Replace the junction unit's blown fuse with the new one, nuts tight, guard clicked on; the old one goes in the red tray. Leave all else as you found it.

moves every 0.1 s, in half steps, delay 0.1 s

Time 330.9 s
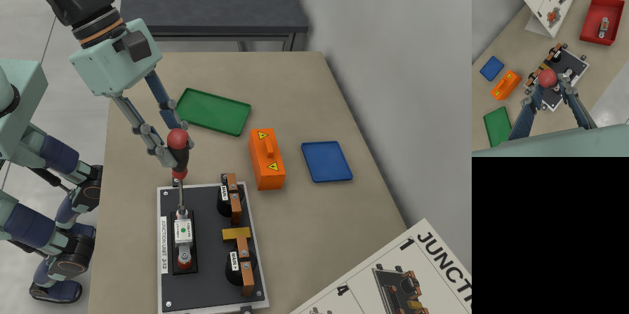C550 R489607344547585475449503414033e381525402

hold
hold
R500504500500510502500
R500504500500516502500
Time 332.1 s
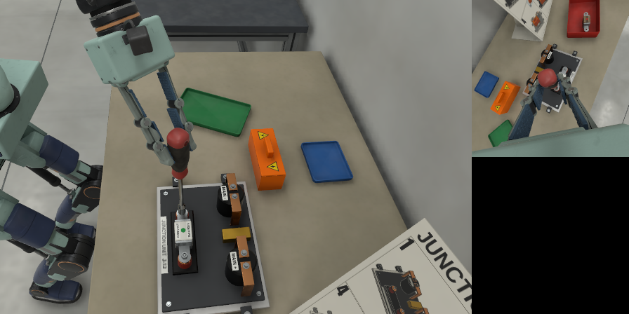C550 R490607344540585465432502427033e383526402

hold
R500504500500516500500
R500502500500528500500
R502502499500522500500
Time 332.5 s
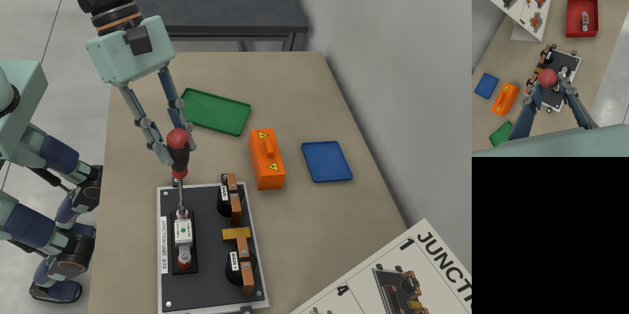C550 R490607344539585464429503430033e383526402

R500502498
hold
hold
R500502498500516500500
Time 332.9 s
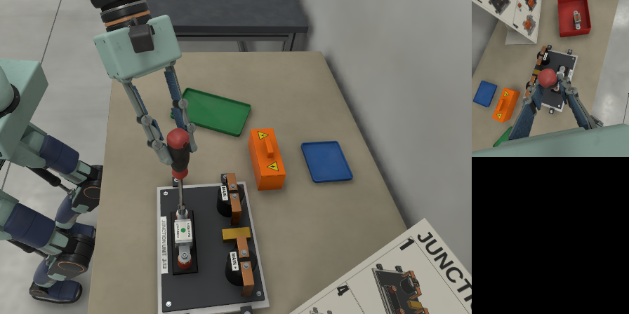C550 R490607344536585460423502436033e385526403

R500504500500528500500
R500504500500522500500
R500502498500510500500
hold
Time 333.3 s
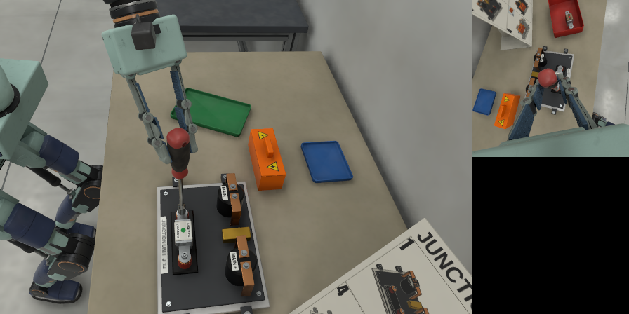C550 R490607345531584456417502445033e388526403

R499502498
hold
R499504498500506500500
R500504498500518500500
R500504500500528500500
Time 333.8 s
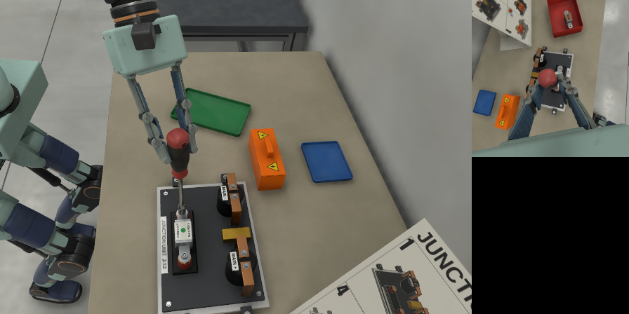C550 R490607345531585456416502446033e388526403

R500504500500522500500
hold
hold
R500504498502518500500
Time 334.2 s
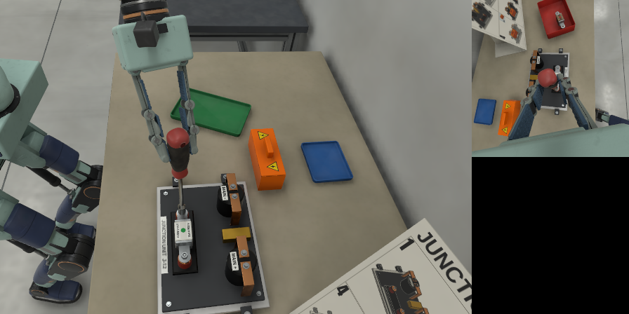C550 R490607345526584453410502456033e391527403

R500504498502528500500
R500504498500522500500
hold
hold
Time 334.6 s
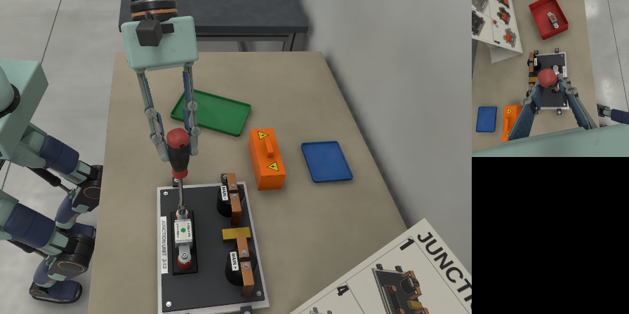C550 R490607345520585451406502466033e395528403

R499504498500518500500
R500504498500528500500
R500504500500522500500
R499504498500512500500
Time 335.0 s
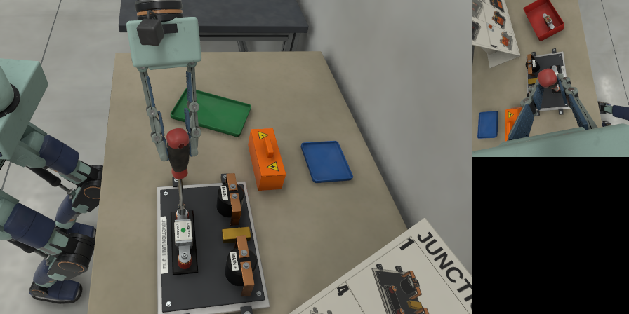C550 R491607345516585449403502474033e397529403

R499504498
hold
R499504498500508500500
R499504498500518500500
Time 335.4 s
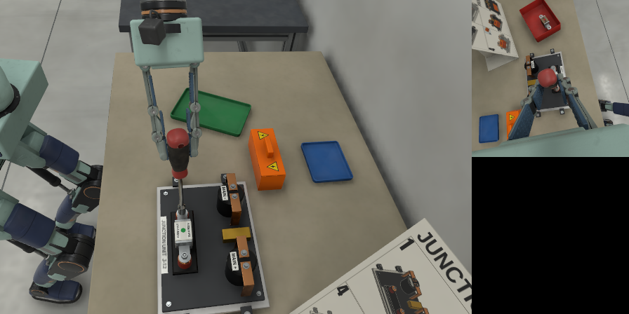C550 R491607345514585449403502477033e398529403

R500502498500528500500
R500502498500524500500
hold
hold
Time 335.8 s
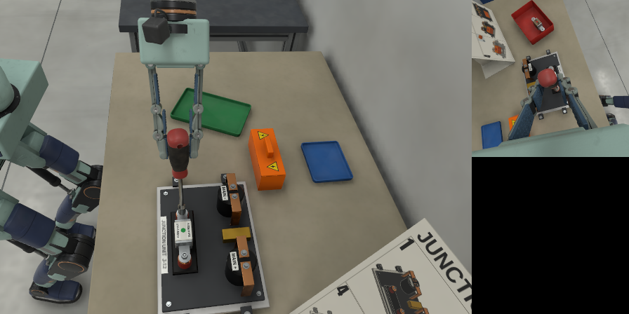C550 R491607345508585448401502488033e403530404

R497500497500500500500
R496500499500494500500
hold
R500498500
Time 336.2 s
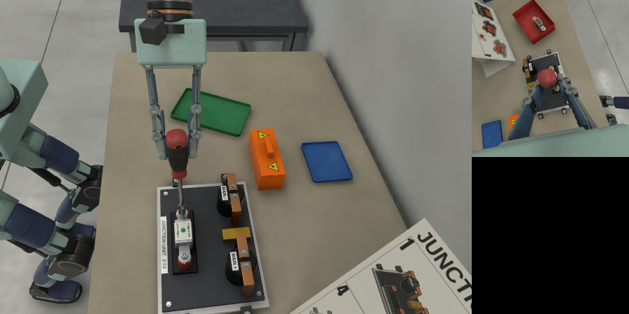C550 R490607344510585448401503485033e401530403

hold
hold
R498494500
R500490500
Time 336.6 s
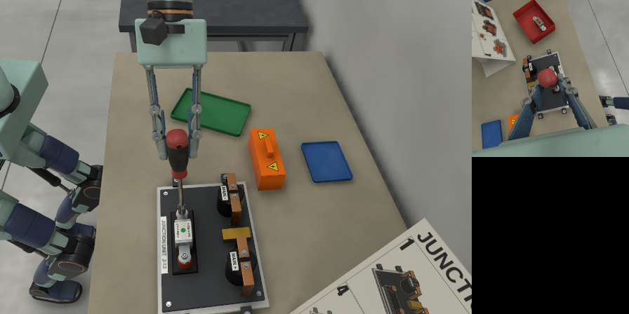C550 R491607344510585448401503485033e401530403

R500484500
R498478500
R498478500
R500482500
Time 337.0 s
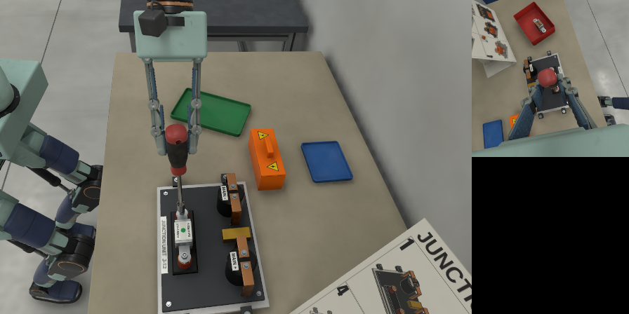C550 R490603344510585448401502485033e401530403

R501486502
R501488502
hold
hold
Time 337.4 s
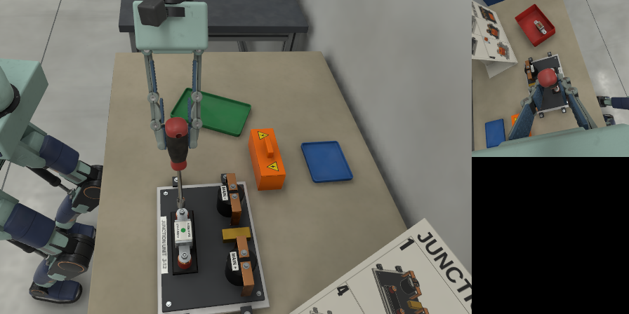C550 R491600344510585448401502485033e401530404

hold
R500500492500486500500
R501500486500472500500
R500498484500468500500
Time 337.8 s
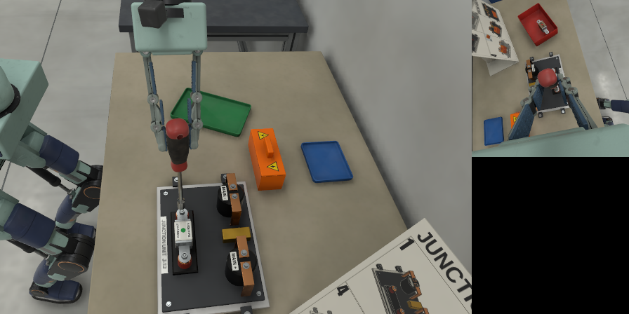C550 R491600343515585449403502475033e398529403

R500500484498468500500
R501500486498470500500
R500500484498470500500
R502498484500468500500
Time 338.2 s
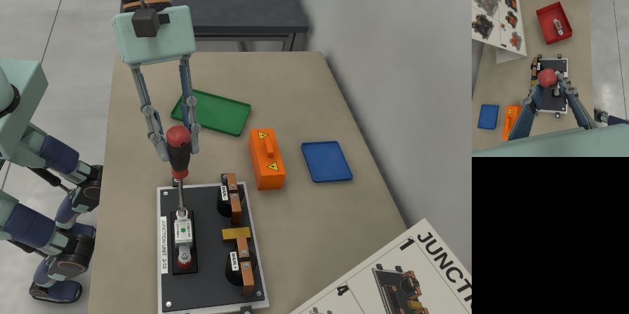C550 R491601339527584453412502453033e391527402

R502498484500468502500
R500500484498470501500
R500502484498470500500
R500500484500468500500
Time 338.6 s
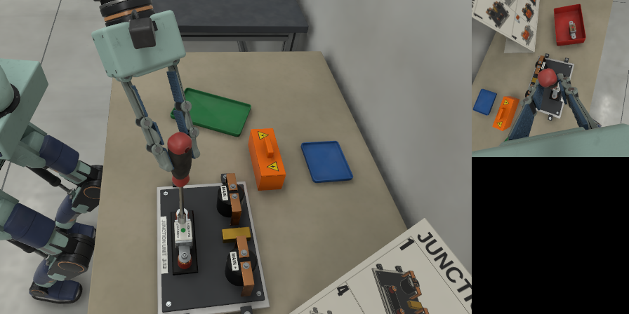C550 R491601336535584459423501436033e388526401

R500498484500468500500
R500500484498468500500
R500500482498468501500
R500500482498470501500
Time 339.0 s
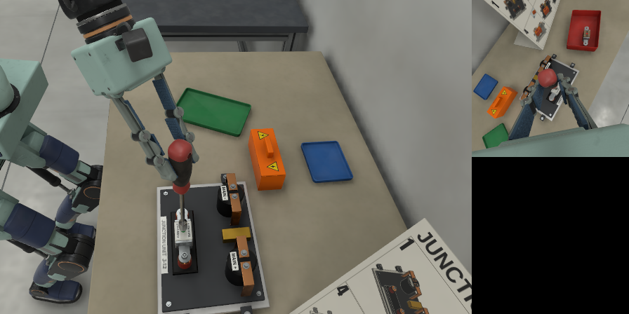C550 R491601333544584468441500419033e386526400

R500500482498470501500
R500500482498468500500
R500500482498468500500
R500500482498468500500
